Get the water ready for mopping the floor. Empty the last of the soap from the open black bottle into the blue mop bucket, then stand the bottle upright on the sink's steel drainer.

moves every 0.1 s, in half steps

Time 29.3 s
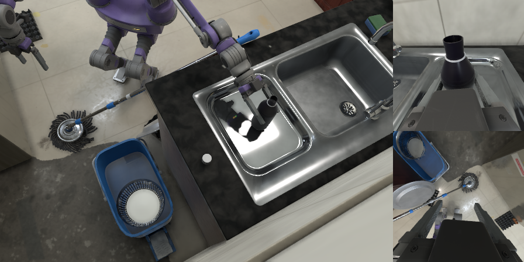C566 R363735419500600500404500529080e376686520 L581724365557541429422500437064e487687495

L500502500
L500504500
L500506500
L500506500
L500510500
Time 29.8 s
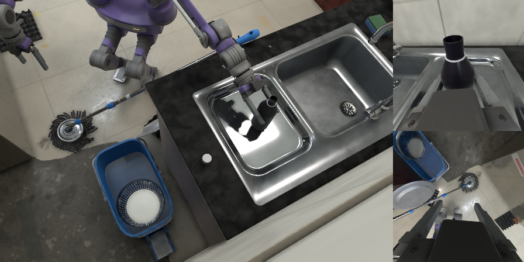C566 R363735419500600500404500529080e376686520 L581725365557540429422500437064e487687495

L501502498
hold
hold
hold
hold
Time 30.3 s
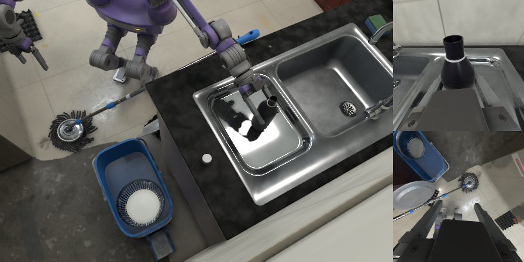C566 R363735419500600500404500529080e376686520 L581725365557541429422500437064e487687495

hold
hold
hold
L500502500500500500516
hold
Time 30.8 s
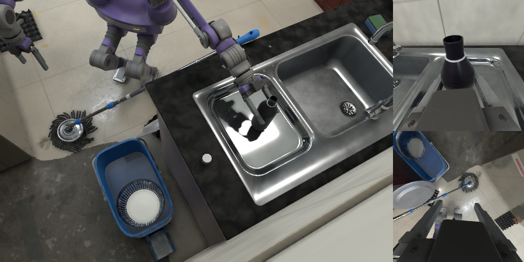C566 R363735419500600500404500529080e376686520 L581725365557541429422500437070e487687495

hold
hold
L497496503
L493492510
L483486520
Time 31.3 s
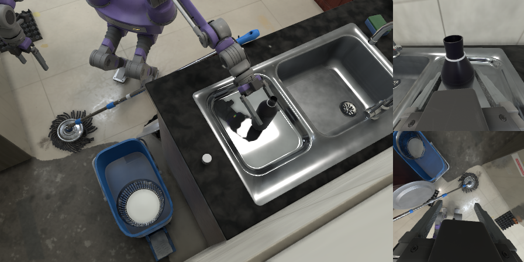C566 R363735419500600500404500529080e376686520 L581724365557541429422500437080e486686496

L472478533
L462466547
L454454559
L449446566
L450442564
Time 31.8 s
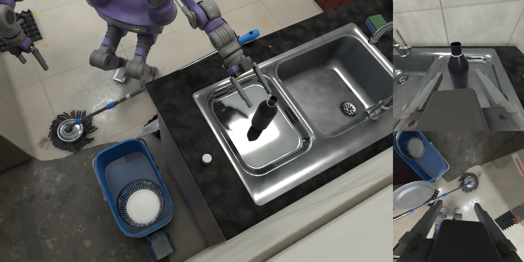C566 R363735419500600500404500529080e376687519 L570714379557541429422500437080e475677509

L456444553
L469456538
L482472524
L493488510
hold
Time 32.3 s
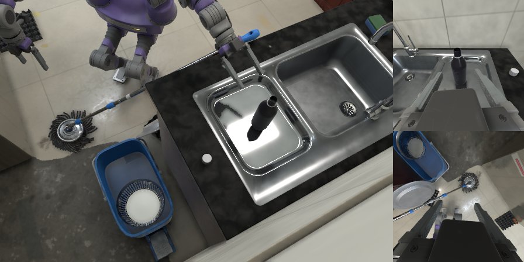C566 R363735419500600500404500529080e376687520 L562704389557541429422500437080e468673519

hold
hold
hold
hold
hold
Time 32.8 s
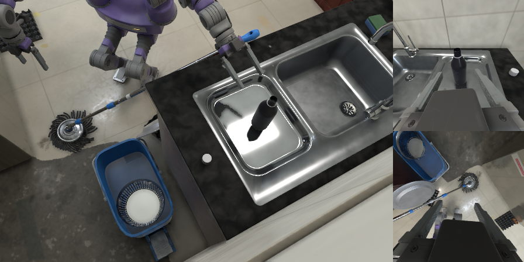C566 R363735419500600500404500529080e376686520 L562704389557541429422500437080e468673519

hold
hold
hold
hold
hold
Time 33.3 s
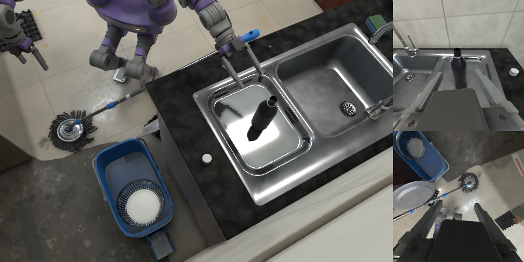C566 R363735419500600500404500529080e376686520 L562704389557541429422500437080e468673519

hold
hold
hold
hold
hold
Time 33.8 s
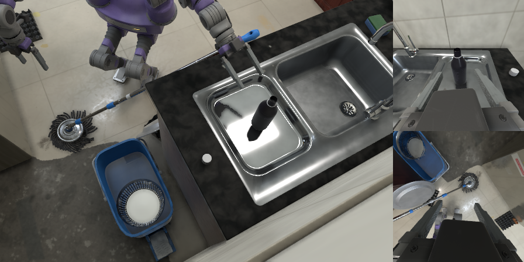C566 R363735419500600500404500529080e376686520 L562704389557541429422500437080e468673519

done
